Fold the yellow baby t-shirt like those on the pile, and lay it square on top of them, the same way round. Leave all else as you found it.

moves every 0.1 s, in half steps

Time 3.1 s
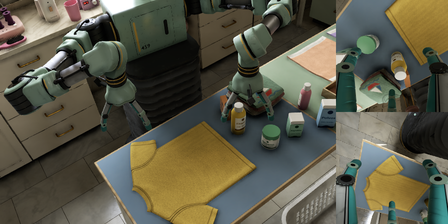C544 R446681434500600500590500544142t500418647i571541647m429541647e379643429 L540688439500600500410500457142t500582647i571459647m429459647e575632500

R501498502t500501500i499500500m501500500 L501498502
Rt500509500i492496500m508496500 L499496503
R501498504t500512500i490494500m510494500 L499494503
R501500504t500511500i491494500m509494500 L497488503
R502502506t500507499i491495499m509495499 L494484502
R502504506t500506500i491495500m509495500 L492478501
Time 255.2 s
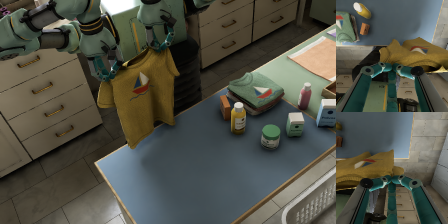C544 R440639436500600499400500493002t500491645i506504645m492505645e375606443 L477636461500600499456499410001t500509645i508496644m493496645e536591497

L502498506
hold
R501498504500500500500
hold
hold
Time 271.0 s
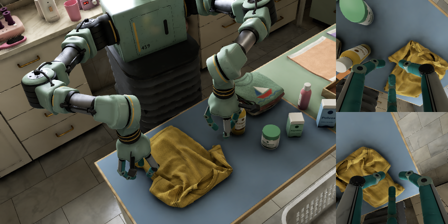C544 R457691389500600500410500544037t500474647i522513647m477513646e396635425 L520691422500600500507500400036t500526647i522487647m477487646e555629484

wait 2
L502498506
R504496505 L504498505 B500499500
R506496506 L506498506 B500497500
R509498509 L509496508 B501495500
R512498511 L512496511 B501493500
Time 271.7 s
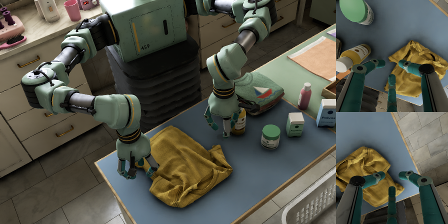C544 R457690389500600500410500544037t500474647i522513647m477513646e395635425 L520691422500600500506500400036t500526647i522487647m477487646e554629484

R515498512 L515498512 B501492500
R520498515 L520498515 B501491500
R521496518 L521498518 B502490500
R525496519 L525498519 B502488500
R527498518 L528498520 B502487500
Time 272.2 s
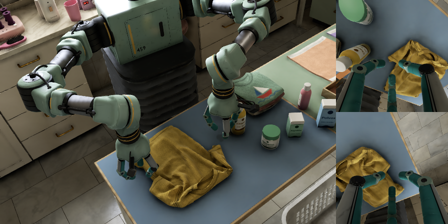C544 R457691389500600500410500544037t500474647i522513647m477513646e394635421 L520691422500600499506499400036t500526647i522487647m477487646e554629484

R528498520 L528498520 B501486500
R528498522 L529496524 B502485500
R532496525 L532496525 B502484500
R534496525 L534498525 B502483500
R536498526 L535500524 B502482500
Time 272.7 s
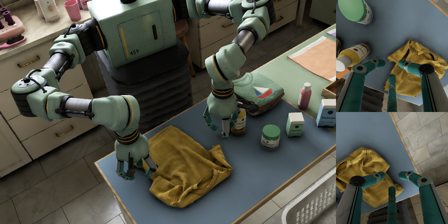C544 R456691388500600500410500544037t500474647i522513647m477513646e391635417 L519691422500600499506499400036t500526647i522487647m477487646e553629484

R536496526 L536498526 B502482500
R536498526 L537496528 B502482500
R536498526 L537498528 B502482500
R539496527 L537496528 B503482500
R536496526 L536498526 B503483500
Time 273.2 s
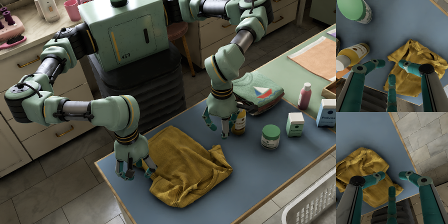C544 R456691388500600500410500544037t500474647i522513647m477513646e389635411 L519691422500600500507500400036t500526647i522487647m477487646e552628485

R536498526 L535498524 B502483499
R534498527 L535498524 B502484500
R532498525 L532496525 B502484500
R531496523 L531496523 B502485500
R530498521 L530498521 B502486500
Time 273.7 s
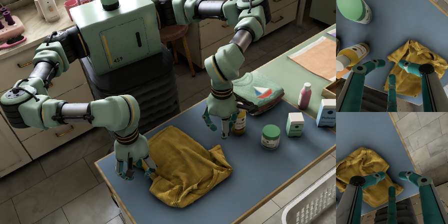C544 R456691388500600500410500544037t500474647i522513647m477513646e387635407 L519691421500600499506499400036t500526647i522487647m477487646e550628485

R528498520 L528498520 B502487500
R525498519 L525498519 B501488500
R520498516 L523498518 B501489500
R518496515 L518498515 B501491500
R515496514 L515498514 B501493500
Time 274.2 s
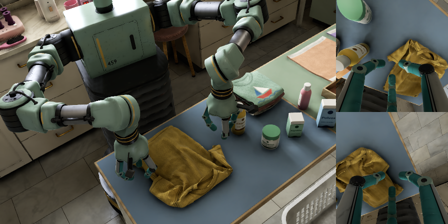C544 R456691388500600500410500544037t500474647i522513647m477513646e387635404 L519691421500600499506499400036t500526647i522487647m477487646e548628486

R514498510 L514498510 B501494500
R511498509 L509498509 B501495500
R507498508 L506496506
hold
hold
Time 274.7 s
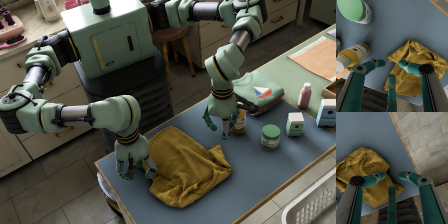C544 R456691388500600500410500544037t500474647i522513647m477513646e387635403 L519691421500600500506500400036t500526647i522487647m477487646e548628487

R501496504
hold
L499498503
hold
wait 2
R499498503500504500500 L499498503t500504500i504498500m497498500
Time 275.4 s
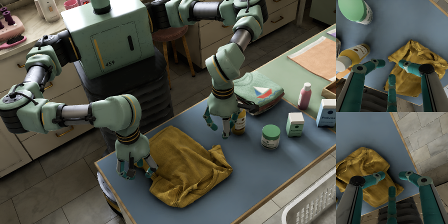C544 R456691389500600500410500544037t500474647i522513647m477513646e387635403 L520691422500600500506500400036t500526647i522487647m477487646e548628487

R499500503502506499500 L497500503498502501500
R499504503503512497500 L496504506498506501500
R499508503503518497500 L496506508498508501500
R501510502505524496500 L494510508496510501500
R501512502505528496500 L494512508496512499500
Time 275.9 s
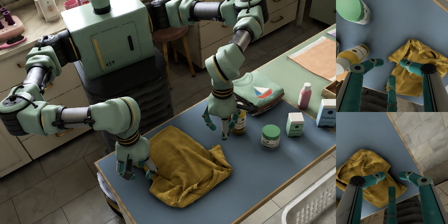C544 R457692389502600502415500553037t500474647i522513647m477513646e387637403 L519692423499600498502498400044t500530647i526485647m474485646e549629488

R501514502506534494500 L493514511496514499500
R501516502506536494500 L493514511494514500500
R501518502508540493500 L493516511494514502500
R501520504508540493500 L493516511494516502500
R501518504508542493500 L493518511494516502500
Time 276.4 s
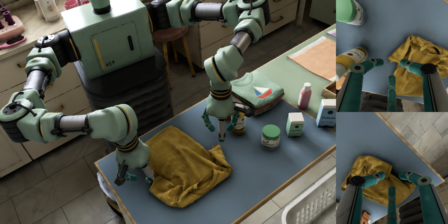C544 R457696389507600506432500574037t500474647i522513647m477513646e385642402 L518696424498600495492494400044t500530647i526485647m474485646e551631490

R501520504508542493500 L491518511494518500500
R501518504508542493500 L492518509494516500500
R501520504508542493500 L492518509494516500500
R501518502508542493500 L494518508494516502500
R501520502508542493500 L494518508494518502500
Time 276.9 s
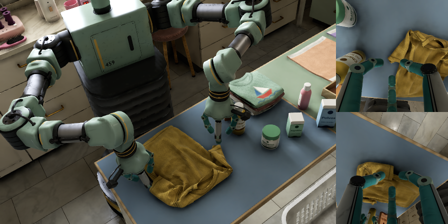C544 R458700389514599509457498590037t500474647i522513647m477513646e382649401 L517700426497600491480490402044t500530647i526485647m474485646e553634492

R501518502508540493500 L496518508494518502500
R501518504508540493500 L496518506494516502500
R501518504508540493500 L496520506494516500500
R501518504508542493500 L495520504494516500500
R501520504508542493500 L495520504494516500500
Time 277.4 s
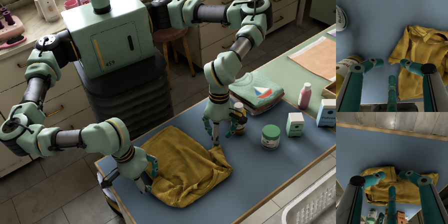C544 R459704390521597509484494598037t500474647i522513647m477513646e379655401 L516704426495599487469486406044t500530647i526485647m474485646e555638494

R501520504508542493500 L497518503494516502500
R501520504508542491500 L497518503494516502500
R501518502508542491500 L499518503494516502500
R501518502508542493500 L499520503
R501518504508542493500 L498520501
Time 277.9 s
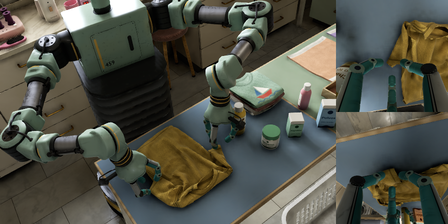C544 R459709390529595508512489599037t500474647i522513647m477513646e375663402 L516709426493598484460483410044t500530647i526485647m474485646e556641495

R501518504508542493500 L496520501
R501520504508540493500 L496520501500502500500
R503518501506532494500 L496520501
R503518503505520496500 L497518499
R503516503501510497500 L499516498
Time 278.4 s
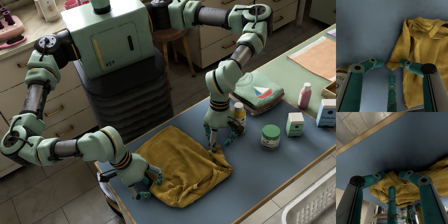C544 R460713390534594505534483593037t500474647i522513647m477513646e373669403 L515713426493598484459483410044t500530647i526485647m474485646e556644495

R503514503500504500500 L499516498
R501512504 L500514500
R501510502 L498512501
R501508502 L498508501
R501506502 L498504501
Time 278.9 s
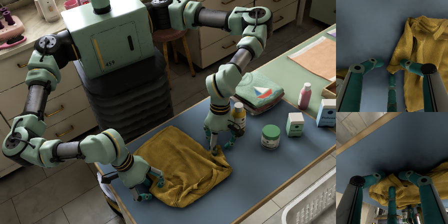C544 R461716390534594505535483592037t500474647i522513647m477513646e373671404 L515716425493599484459483410044t500530647i526485647m474485646e556645494

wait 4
L498500501
hold
hold
Rt500503499i497498499m502498499 L496500499t500498499i497502499m503502499
R501500502t500509497i490494496m510494496 Lt500492498i490506497m510506497
Rt500515494i482490491m517490492 L495500497t500486495i482510493m518510493
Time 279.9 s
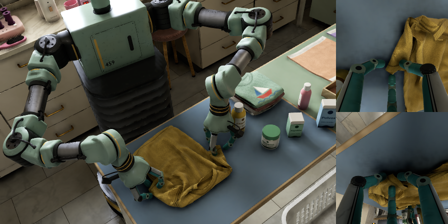C544 R461716390534594505535483592023t500480645i516510644m483510644e373671404 L515717425493599485459483410031t500525645i520488645m480489645e556646494

R501498502t500517492i479488488m521488489 Lt500480491i476514487m524514487
R501498502t500513494i484491491 L497498499t500482492i480512488m520512488
Rt500509497m511494495 L497498499t500488496i487507493m513507493
R501498502i489494494 L497498497
R501498502t500509496i488493493m512494493 Lt500490497i488506494m512506494
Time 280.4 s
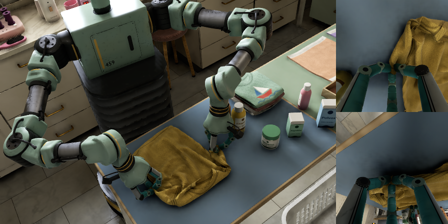C544 R461716390534594505535483592003t500489642i507504641m492504641e374671404 L515717424493598484459483410003t500511642i508496640m492496640e555646493

R503498501t500511495i486493492m514493492 L497498497t500489495i486507492m514508492
Rt500512494i485492491m515493491 Lt500488494i485508491m515508491
Rm515492491 L497498499t500487494i484508491m516509491
R501498502t500513493i484491489m516491489 L497498499t500487493i484509490m516509490
Rt500514493i483491489m517491489 L497498497t500486492m517509489
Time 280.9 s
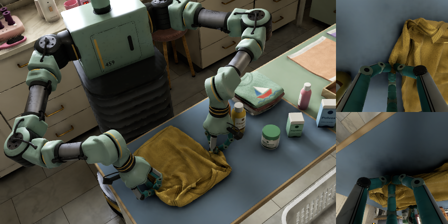C544 R462716390534594505535483592002t500489643i507504641m492504642e374671404 L514717424493598484459483410003t500511643i508496642m492496642e555646492

R501500502 Li483509488
Rt500514492
Rt500515492i482490488m518490488
hold
hold
Rm519490487 L498498501
Rt500516491i481489487
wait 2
Ri481489486
R499496503 L499496503
R499492503500498500500 L499494503500502500500
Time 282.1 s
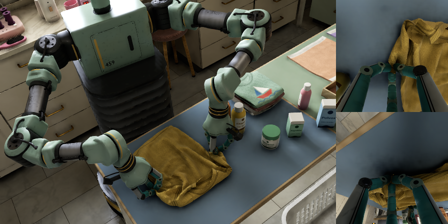C544 R462717390534594505535483592002t500490644i507504643m492504643e374672404 L514717423493598484459483410003t500511643i508496642m492496642e554646492

R499488503500496500500 L499492503500504500500
R498484501498494501500 L499490503500506500500
R497480499498492501500 L500488500499508498500
R495476497498488501500 L500486500497512499500
R495474497498486501500 L501484502497514499500
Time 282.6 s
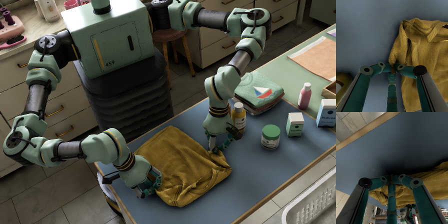C544 R462714390533594505531484594002t500490644i507504643m492504643e374669403 L514716423492599485455483412003t500511643i508496642m492496642e554645492

R494472496499486503500 L501484502500514500500
R494474494499486503500 L501482502500514500500
R493476492499484503500 L503482501500516500500
R492478490498484501500 L503482501500516500500
R491480486498484501500 L503484501500516500500
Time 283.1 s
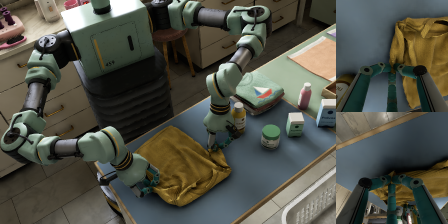C544 R461710388531595508521485597002t500490644i507504643m492504643e375665403 L515713423491598485446482418003t500511643i507496642m492496642e555643492

R490482484498484501500 L503484501500516500500
R491484480499484503500 L503484503500516500500
R490486476497484503500 L505484503500516500500
R491486473497484503500 L507484502500516500500
R490486472496484501500 L509486501500518500500
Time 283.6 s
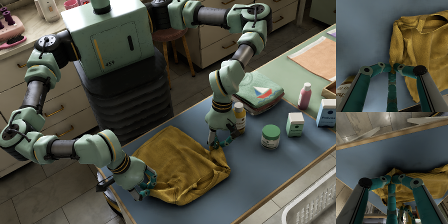C544 R459707384529595510510487599002t500490644i507504643m492504643e376661402 L516710423489598486437482424003t500511643i507496642m492496642e555641493

R490488472498484501500 L511484501500518500500
R491492473498484501500 L511486501499518498500
R491494473498484501500 L513486500499516498500
R490496476496484501500 L511488501500516500500
R490498476497484503500 L511490501500516500500
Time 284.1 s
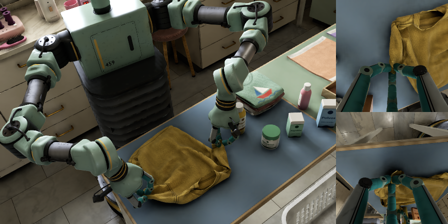C544 R457706378527596512499488599002t500490644i507504643m492504643e378658402 L518708423488599488429483432003t500511643i507496642m492496642e555640493

R490500478497484503500 L511494501500516500500
R492504477497484503500 L511496501500516500500
R490508478498484501500 L509500501500516500500
R490510478498484501500t500516490 L506504500500516500500
R490510478498484501500 L506508500497516499500
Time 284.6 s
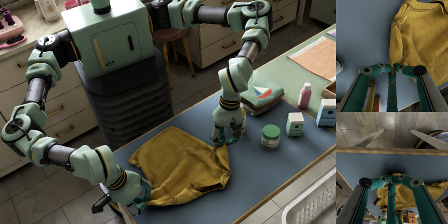C544 R456707373524596513488489599002t500490644i507504643m492504643e381656401 L520707422487598489422483440003t500511643i507496642m492496642e555640494

R492510482496484501500 L506510500497516499500
R494510483497486503500 L506510500500514500500
R495510485498488501500 L504510501500512500500
R496508487498490501500 L503508501500510500500
R495508491 L501506502
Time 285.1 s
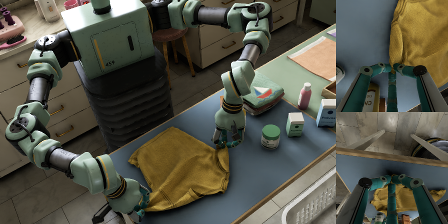C544 R455710369522596514479490597002t500490644i507504643m492504643e384656402 L521710422486598490416483448002t500511643i507496642m492496642e555641493

R496504495498496501500 L501502502
L501500502500502500500
hold
hold
hold
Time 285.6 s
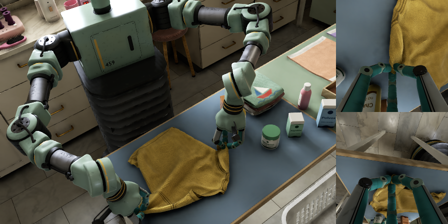C544 R454711368522597514477491597002t500490644i507504643m492504643e384656402 L522711422486598490415483450002t500511643i507496642m492496642e555641493

hold
hold
R497498503
hold
R495498504
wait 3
R499502503 L498502501
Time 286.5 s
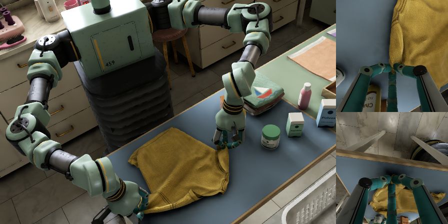C544 R454711368522597514477491597002t500490644i507504643m492504643e384656402 L522711422486598490415483450002t500511643i507496642m492496642e555641493

R499508503 L498508501
R499512503 L499514503
R499516503 L499516503
R499516503 L499516503
R499514503 L499514503t500486492i484510489
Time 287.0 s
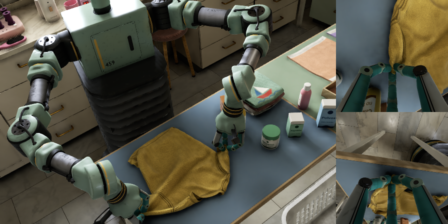C544 R454714368522597514477491597002t500490644i507504643m492504643e384658402 L522714422486598490415483450002t500511643i507496642m492496642e555643493

R498508501t500511494i487493492m514493492 Lt500491495i489507493m512506493
R496502499t500500499i500500499m501500499 L501502504t500502501i501499501m500499501
R496498499t500490502i510506503m491506503 Lt500509503i510494504m491494504
R494496500i510506503m491506503 L501496504t500511503i512493504m489492504
R493496498t500487502i514508503m487508503 L501496504t500512502i513493503m487492503
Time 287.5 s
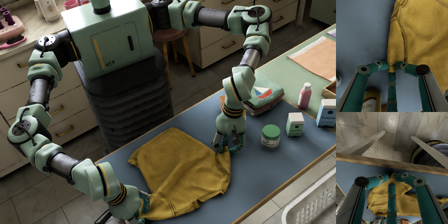C544 R453715367522597514477491597020t500481646i515509645m485509646e384658402 L522715422486598490415483450023t500520646i516490646m484491646e555644493

R493494498t500495501i506504502m494504502 Lt500505501i506497502m494496502
Rt500494501i507504501m493504501 L501496504t500505500i505497501m495497501
R496494499t500496500m496502500 L501494504i503498500
R496496499i503502500 L503494503m498499500
R493494498 L501494504
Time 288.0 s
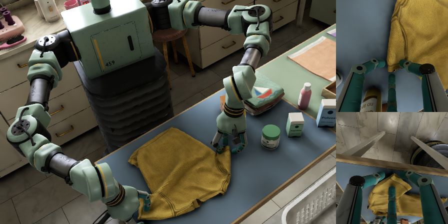C544 R453714367522597514477491597038t500473647i523514647m477513647e383658402 L523714423486598490415483450037t500527647i523487647m477487647e555643494

R494492500 L501492504
R496488499 L499488503
R496482501 L499480503
R496476501 L499474503
R494468502 L499468503
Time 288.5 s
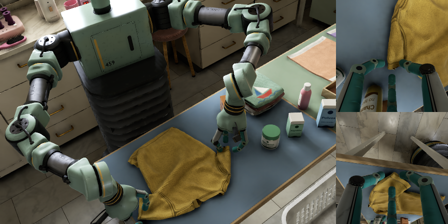C544 R452712366522597514477491597038t500473647i524514647m476513647e383657402 L523712423486598490415483450038t500527647i523487646m477487647e556642494

R494462500 L499464503
R494458500 L499460503
R494456502 L499458503
R494456508 L495458504
R496454514 L489458504
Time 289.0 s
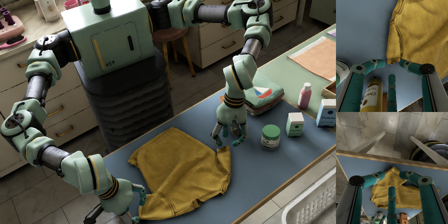C544 R451704366522597514477491597038t500473647i524514647m476513647e382652401 L523704423486598490415483450038t500527647i523487646m477487647e555638495

R493454523501504502500 L479456507500492500500
R492456532501508502500 L470456510500486500500
R488456540501512502500e477492499 L462458513500480500500
R486460547501512502500 L454460515500478500500
R486466551501514502500 L451466518500476500500
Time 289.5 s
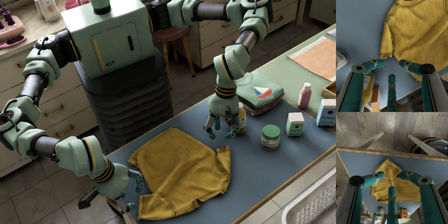C544 R449696373521597513483491598039t500473647i524514647m476513647e377649401 L516696425487598489421483441038t500527647i523487646m477487647e555634495

R486476551501514502500 L449472519500476500500
R487484551501514502500 L454480522500476500500
R487492549501512504500 L457488523500478500500
R487496549501512504500 L460492526500478500500
R487496551501512502500 L461496530500476500500
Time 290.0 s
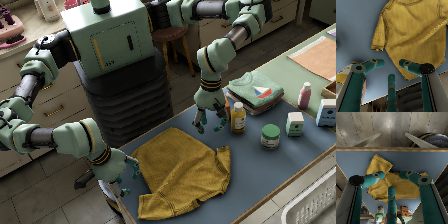C544 R446693382520597511493490599039t500473647i524514647m476513647e371649402 L507693429489598487432483429038t500527647i523487646m477487647e554631495

R488498553501514502500 L463498534501476502500
R488498553501514502500 L463498535501476502500
R488498553501514502500 L464500537500478500500
R489500554499514503500 L465500539500478500500
R487500555499512503500 L463500542500476500500
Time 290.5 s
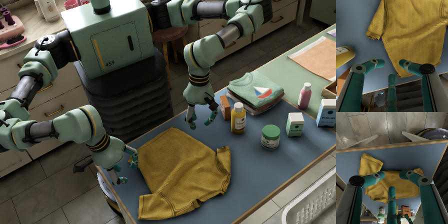C544 R444694392520598509502491600039t500473647i524514647m476513647e366651402 L500694435491598485444482419038t500527647i523487646m477487647e554631495

R487502555501512504500 L463500542500476500500
R487500555501512504500 L463500542501476502500
R489500554501514502500 L463502542500478500500
R489500554501514502500 L463502542501478502500e492498490
R491502554501514502500 L463502540500476500500
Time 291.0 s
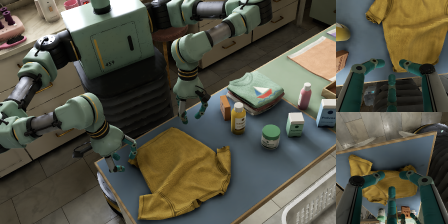C544 R442694403519598507512491599039t500473647i524514647m476513647e362653403 L493694443493598484458482411038t500527647i523487646m477487647e554632494

R491504554501514504500 L464502537500476500500
R492506551501512502500 L466506537500476500500
R493510549501512502500 L467510534500478500500
R492512547501512502500 L467512532501480502500
R493514542501512502500 L470514529501480502500
